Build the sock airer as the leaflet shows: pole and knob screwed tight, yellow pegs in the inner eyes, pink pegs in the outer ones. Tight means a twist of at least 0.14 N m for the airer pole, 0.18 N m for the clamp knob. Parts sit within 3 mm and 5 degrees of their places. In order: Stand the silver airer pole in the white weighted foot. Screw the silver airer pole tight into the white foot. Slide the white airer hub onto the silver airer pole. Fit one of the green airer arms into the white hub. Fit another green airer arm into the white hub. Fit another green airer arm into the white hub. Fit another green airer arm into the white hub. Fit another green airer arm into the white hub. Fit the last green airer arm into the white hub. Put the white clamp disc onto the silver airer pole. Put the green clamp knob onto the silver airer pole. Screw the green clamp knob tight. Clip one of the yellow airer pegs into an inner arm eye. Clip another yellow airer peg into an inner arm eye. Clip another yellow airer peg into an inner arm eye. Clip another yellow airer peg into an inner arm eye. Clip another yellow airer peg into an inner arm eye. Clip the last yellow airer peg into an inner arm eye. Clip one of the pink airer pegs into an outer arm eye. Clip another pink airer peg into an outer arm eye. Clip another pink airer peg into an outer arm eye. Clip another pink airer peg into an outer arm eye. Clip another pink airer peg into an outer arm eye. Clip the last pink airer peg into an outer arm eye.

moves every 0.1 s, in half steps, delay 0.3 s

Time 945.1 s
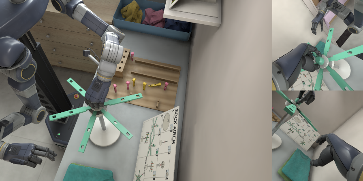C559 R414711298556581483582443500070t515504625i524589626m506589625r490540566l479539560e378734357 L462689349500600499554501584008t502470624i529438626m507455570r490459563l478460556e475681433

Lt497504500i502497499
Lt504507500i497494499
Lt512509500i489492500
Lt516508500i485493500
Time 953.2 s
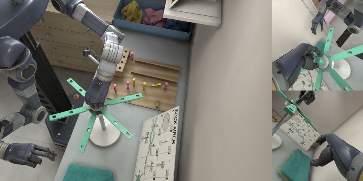C559 R414711298556581483582443500070t515504625i524589626m506589625r490540566l479539560e378734357 L462689349500600499554501584006t498469624i532439626m507455570r490459563l478460556e475681433

Lt516507500i485494500
Lt511501500i489499500
Lt506494499i496506499
Lt502488498i499512498
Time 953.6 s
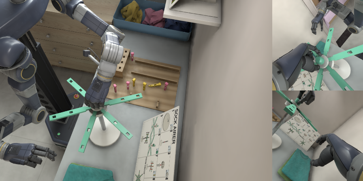C559 R414711298556581483582443500070t515504625i524589626m506589625r490540566l479539560e378734357 L462690349500600499554500584017t504476625i526432626m507455570r490459563l478460556e475681433

Lt502488498i501512498
Lt499489498i502511498
Lt497489498
Lt496489498i504511497
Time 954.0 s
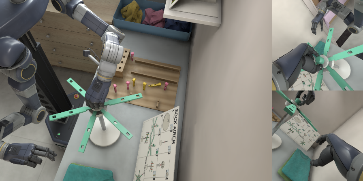C559 R414711298556581483582443500070t515504625i524589626m506589625r490540566l479539560e378734357 L462690349500600499554500584017t515476624i516433625m507455570r490459563l478460556e475681433

Lt495488498i505512497
Lt495487498i505513497
Lt496486498i504513497
Lt497485498i503514497
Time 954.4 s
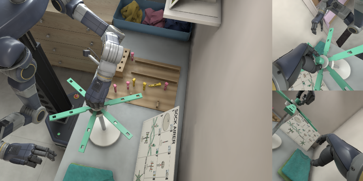C559 R414711298556581483582443500070t515504625i524589626m506589625r490540566l479539560e378734357 L462690349500600499554501584015t511475624i518434626m507455570r490459563l478460556e475681433

Lt499485499i501514497
hold
Lt496500500i503502500
Lt495502500i504499500
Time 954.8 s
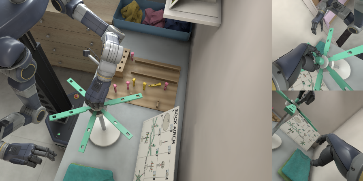C559 R414711298556581483582443500070t515504625i524589626m506589625r490540566l479539560e378734357 L462690349500600499554501584009t502470624i528438626m507455570r490459563l478460556e475681433

Lt497504500i502498500
Lt504507499i497494499
Lt512509500i489492500
Lt516508500i485492500
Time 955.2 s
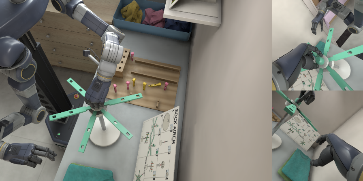C559 R414711298556581483582443500070t515504625i524589626m506589625r490540566l479539560e378734357 L462689349500600499554501584008t496470625i533439626m507455570r490459563l478460556e475681433

Lt513504500i487497500
Lt508497499i493504499
Lt503491498i498510498
Lt502487498i501513498
